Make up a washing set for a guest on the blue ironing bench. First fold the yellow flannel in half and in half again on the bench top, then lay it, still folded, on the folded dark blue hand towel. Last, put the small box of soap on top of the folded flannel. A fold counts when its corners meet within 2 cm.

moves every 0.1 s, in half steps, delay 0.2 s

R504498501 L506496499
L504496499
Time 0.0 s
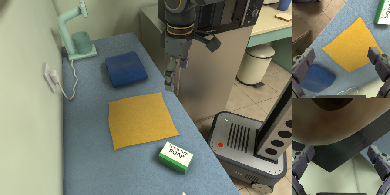C544 R530554541500600500455500411106e601520506 L517590359500600500455500411106e578500315

L499500496498502502500
L494506489495502507500
L484514483493504514500
L476522475490506519500
L469530470485508524500
L462534465482508529500
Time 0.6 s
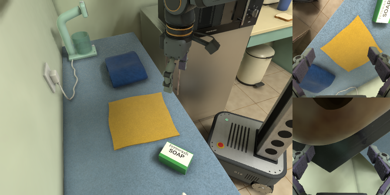C544 R530554541500600500455500411106e600520506 L515591357496600498454497411106e580504315

L457538464476510532500
L455540465473510535500
L458542466469510536500
L461540472465510536500
L465536479461510535500
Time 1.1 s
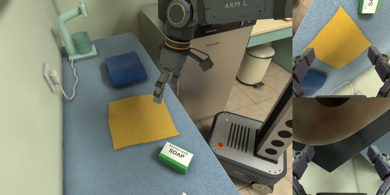C544 R530554541500600500455500411106e600520506 L506599351477596486451476416106e587519320

L471530490458510534500
L478524501455510530500
L485516514455510528500
L491508525454508524500
L495500534456508522500
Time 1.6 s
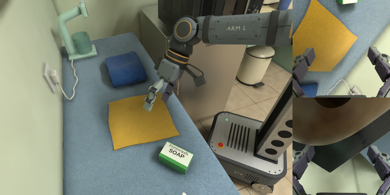C544 R530554541500600500455500411106e600520506 L500606347456583465454445430106e596539333

L499494541459508519500
L502488547463508516500
L503484549466508514500
L504484544472506510500
L504484538477504507500
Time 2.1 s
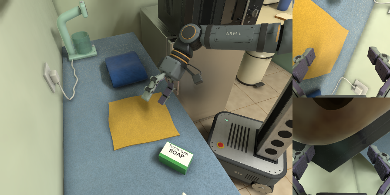C544 R530554541500600500455500411106e600520506 L498606354444564447459423451106e603551352

L503486530483504506500
L504492520
L502494510
hold
hold
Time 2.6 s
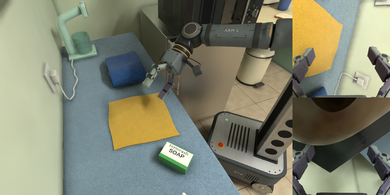C544 R530554541500600500455500411106e600520506 L499604361439554441462416463106e605554360

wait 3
L504496501
hold
hold
L504496499
hold
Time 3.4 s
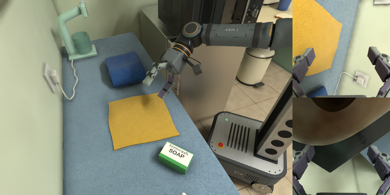C544 R531554541500600500455500411106e600520506 L499604361439553441462415463106e605554360

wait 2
R497480503501500504500
R491460504504500507500
R484434510507500513500 L502498500
R478420511507500515500
R478420511507500515500
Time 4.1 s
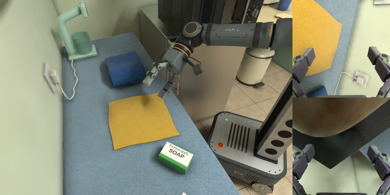C544 R529549542497600502455500411106e600519506 L499604361439553441462415463106e605554360

R482434510505500513500
R491458506
hold
R500490502
hold
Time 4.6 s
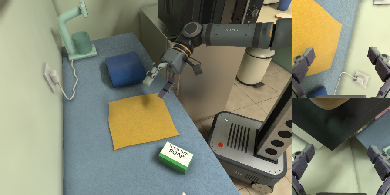C544 R525538543490599505455500411106e598515507 L499604361439553441462415463106e605554360

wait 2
R504498499
hold
R504502499 L502502500
R504516499e498516500 L502516500e497520505
R504534499e498534500 L502534500e497538505
R504550499e498550500 L502548502e497554505
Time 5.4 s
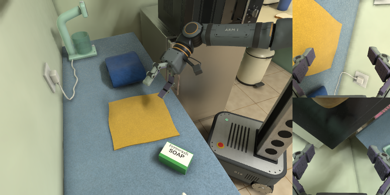C544 R525538544489599505455500411106e598515507 L499604361439553441462415463106e605554360

R502552500e498552500 L502550502e497556505
R502542500e498542500 L502542500e497546505
L502524500
hold
hold
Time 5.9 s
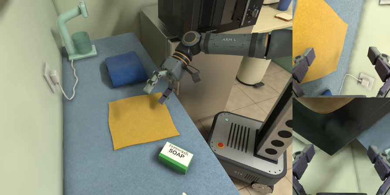C544 R525547543490599505455500411106e598524507 L499613361439553441462415463106e605564360

hold
hold
hold
L502506500500500500460
L502514500500500500460
L502522500498500500460
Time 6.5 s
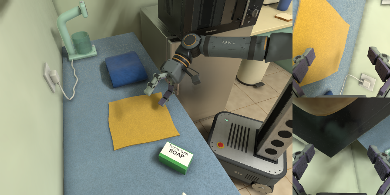C544 R525548543489599505455500411106e598524507 L499614361439553441462415463106e605564360

L500526500498500502460
L502534500500500502462
L502540500
L502544500500500500500
L506542501
